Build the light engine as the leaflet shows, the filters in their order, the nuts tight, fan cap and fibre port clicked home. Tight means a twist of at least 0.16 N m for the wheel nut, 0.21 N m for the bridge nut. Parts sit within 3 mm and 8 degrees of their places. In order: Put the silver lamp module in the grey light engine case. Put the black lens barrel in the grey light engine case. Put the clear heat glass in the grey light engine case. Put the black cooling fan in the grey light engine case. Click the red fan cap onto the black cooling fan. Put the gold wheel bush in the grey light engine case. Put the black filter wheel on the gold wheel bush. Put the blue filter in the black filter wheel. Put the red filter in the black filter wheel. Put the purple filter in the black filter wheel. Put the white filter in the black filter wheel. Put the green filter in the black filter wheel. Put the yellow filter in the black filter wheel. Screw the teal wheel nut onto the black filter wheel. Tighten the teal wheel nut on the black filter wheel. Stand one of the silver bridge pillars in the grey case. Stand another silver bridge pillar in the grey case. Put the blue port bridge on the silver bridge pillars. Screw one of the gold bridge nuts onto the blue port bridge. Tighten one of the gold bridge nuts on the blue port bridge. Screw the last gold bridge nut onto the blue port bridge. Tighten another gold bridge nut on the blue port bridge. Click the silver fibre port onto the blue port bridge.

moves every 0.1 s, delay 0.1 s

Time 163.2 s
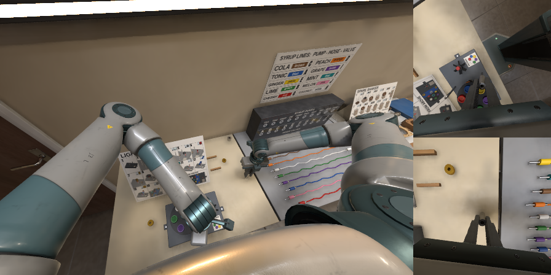C550 R562691342500600500599500511018e631577326 L497666272500600500494500400018e437569324

L500540499e487543488
L499535499e491534489
L499527499e496523492
L500517499e498513495
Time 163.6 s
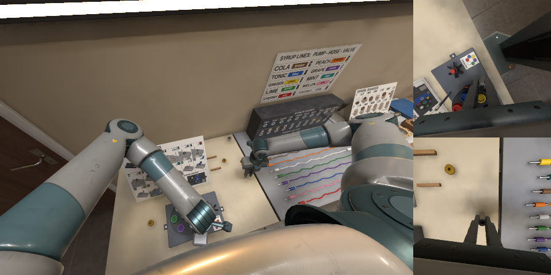C550 R562692342500600500599500511018e631577326 L497678272500600500494500400018e434582321

L499509499500500500514e497506498
L499503499500500500508
L499499499
L499491498
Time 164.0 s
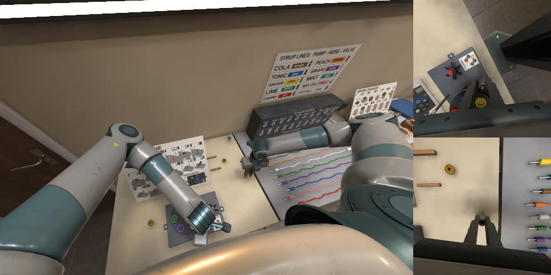C550 R562691342500600500599500511018e631577326 L497682272500600500494500400026e433585319

L499481499
L497466500500498500500
L494454503500495500500
L488448509500489499500
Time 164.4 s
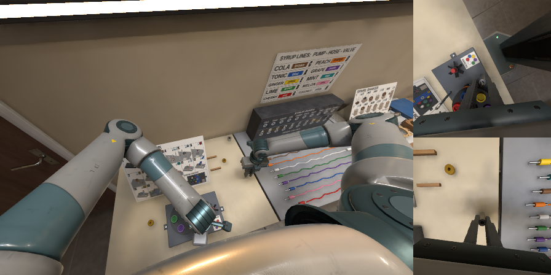C550 R562691342500600500599500511018e631577326 L497675273500600500495500400026e433582321

L482449515501484499504
L477458519501479499500
R499497498 L474467520500476499500
R499491498 L472476521500475499500
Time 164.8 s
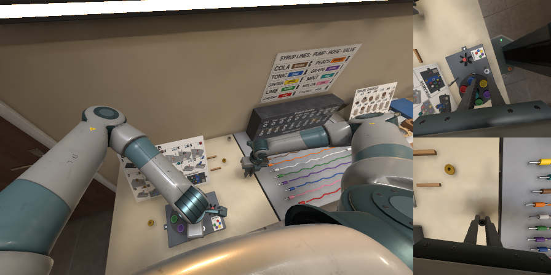C550 R562691342500600500599500511018e631577326 L491660278501600501512501401030e425570323

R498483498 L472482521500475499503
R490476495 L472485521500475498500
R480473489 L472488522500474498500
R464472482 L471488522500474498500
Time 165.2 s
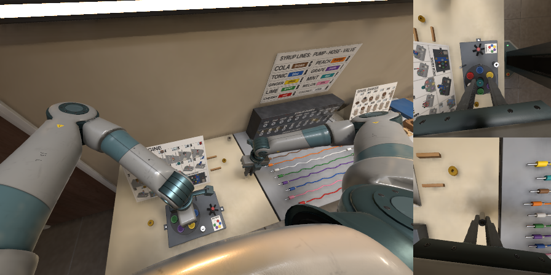C550 R561687341500600500599500511018e632576325 L483654285503600501540500408033e409565320

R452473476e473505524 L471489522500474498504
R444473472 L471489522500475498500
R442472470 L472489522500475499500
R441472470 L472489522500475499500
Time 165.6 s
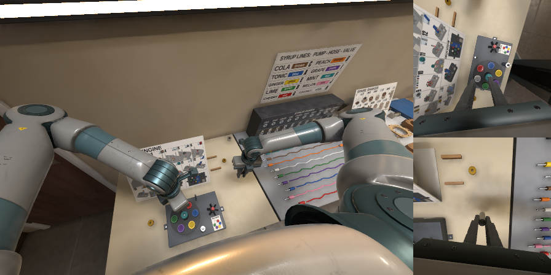C550 R546678334500600500599500511018e626577331 L474650292505600502564498423037e394562313

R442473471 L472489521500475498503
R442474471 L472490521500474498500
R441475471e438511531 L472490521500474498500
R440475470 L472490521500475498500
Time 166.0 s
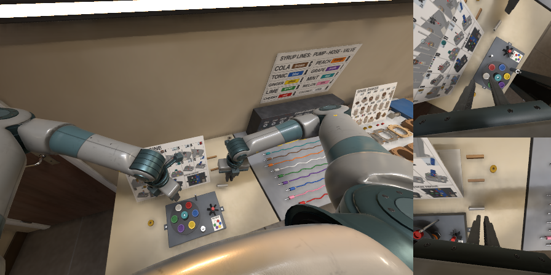C550 R528670325500600500599500511010e610581341 L465647300506600503583497444040e381559306

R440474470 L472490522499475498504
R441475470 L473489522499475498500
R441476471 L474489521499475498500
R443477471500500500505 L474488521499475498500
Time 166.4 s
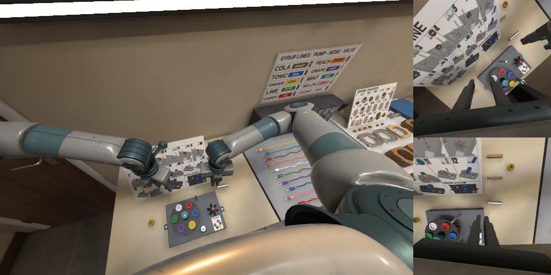C550 R509662316500600500599500511010e588585350 L457644307507600503595494470044e371557298

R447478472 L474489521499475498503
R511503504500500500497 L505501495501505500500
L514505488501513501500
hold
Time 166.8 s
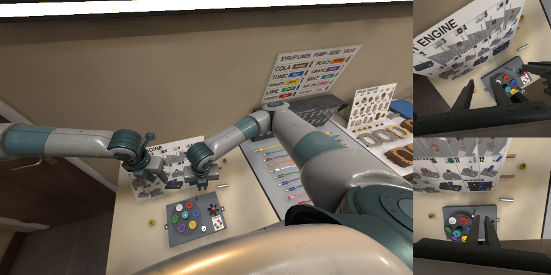C550 R500658311501600500599499511012e570587354 L453642311509600504598492483047e367555292

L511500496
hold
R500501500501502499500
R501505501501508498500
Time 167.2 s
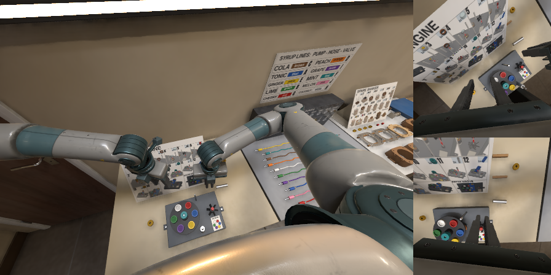C550 R504660314500600500599500510012e579586351 L454643309507600504597494476047e367557295

R506509503501514496505
R510512505502519495500
R512514507503522494500
R512515507503524493500
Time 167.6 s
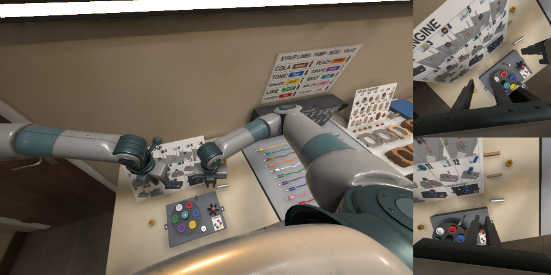C550 R507663315504600501600496495017e580588351 L455643309508600504597493476047e368557295

R511515507504524493505
R510515507504524493500
R510515506505524494500
R510515507505524494500
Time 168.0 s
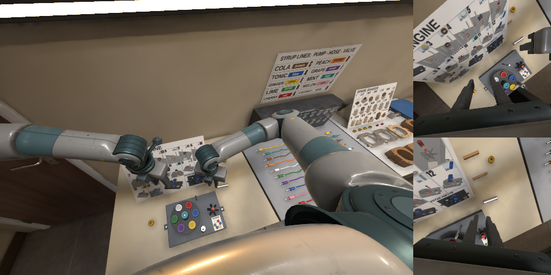C550 R510668318512599502594489469022e579593349 L455643309508600504597494476047e368557295

R511515507506523494506
R511515507506523494500
R511514506506523494500
R511514506507524494500
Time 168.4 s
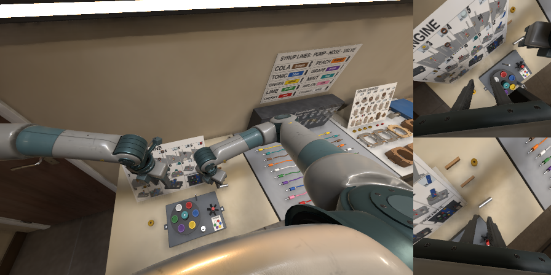C550 R513673320519598504584486447028e579597347 L455643309508600504597494476047e368557295

R511513507508523494505
R511514507508523494500e494504499
R511514507508523494500e491497503
R511513507509523495500e492498503
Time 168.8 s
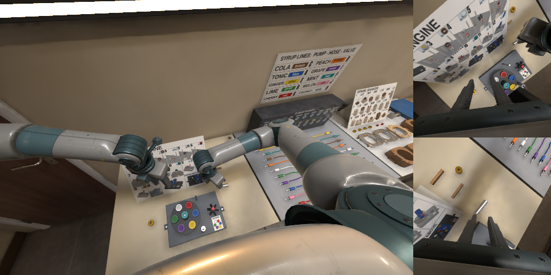C550 R517678323528596505564486424033e578601345 L455643309508600504597494476047e368557295

R511513507509523495509e493501501
R511514506510522495500e491499503
R511515506510522495500e490500502
R511515506510522495500
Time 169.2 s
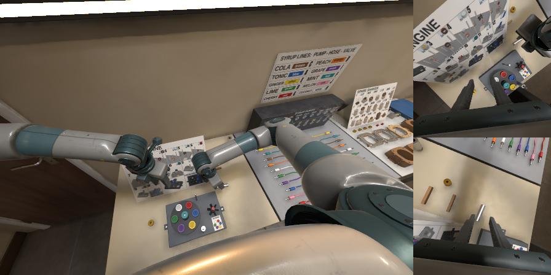C550 R520683325535593507541491409042e575600346 L455643309508600504597494476047e368557295

R511516506510520495500
R508518504507515496500
R505518502505509498500
R502513501
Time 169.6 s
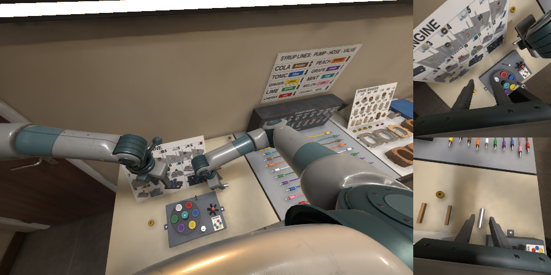C550 R523688327541591508521499402042e573602345 L455643309508600504597494476047e368556295

hold
hold
hold
hold
hold
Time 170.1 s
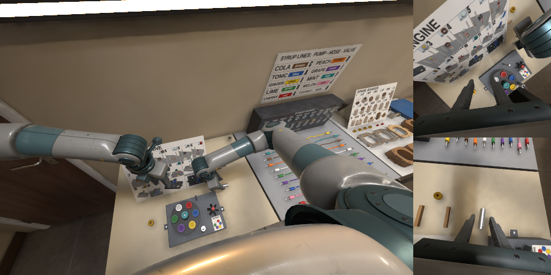C550 R523691327542591508519500402042e573604344 L455643309508600504597493476047e368556295

hold
R501500499
hold
hold
R501499499
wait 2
R498506498
R496514497
R496520497
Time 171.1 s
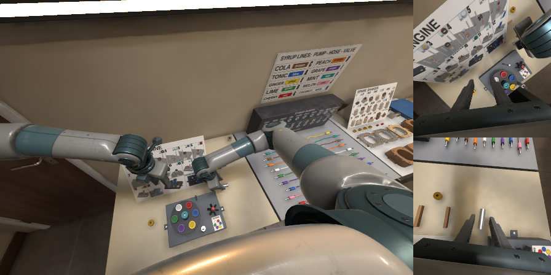C550 R524691327542591508519500402042e573605344 L455643309508600504597494476047e368556295

R498520499
R499515499
R500509499500500500470 L500499500500499500500
L495497504500494500500
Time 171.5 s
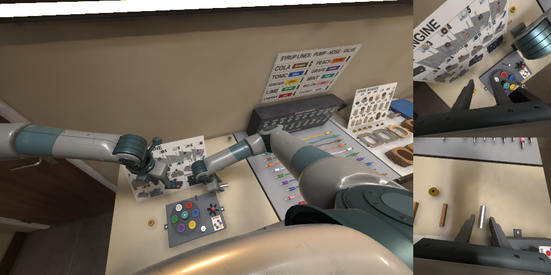C550 R523697327542590508519500402042e571608342 L455643309508600504597493476047e368556295

R500500499 L488495509500489499500
R500492499 L481492514499483498500e485492484
R499483499499499502500 L477491519499479498504
R496472498496498506492 L475489521499476498500
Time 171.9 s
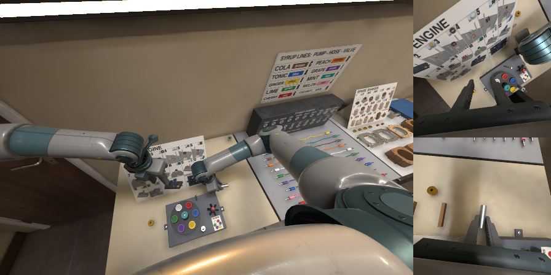C550 R522698327542590508519500402018e571608342 L452642311508600504599493485047e365556293

R492465496492497512500 L475489521499475498500
R490464493489496516500 L475489521498475498500
R489466492487496520500 L475489521498475497500
R488468491487495521500 L475489522498475497500
